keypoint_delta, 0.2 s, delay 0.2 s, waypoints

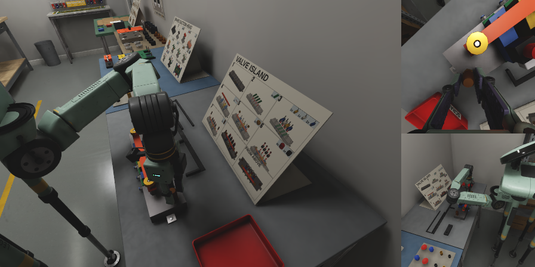R -100 446 303, 0 100 0, 22 0 98, 28. Base. Camera 517, -4 64 77, 100 6 0

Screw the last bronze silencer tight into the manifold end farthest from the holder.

R500500501543500511457500488 B500500500
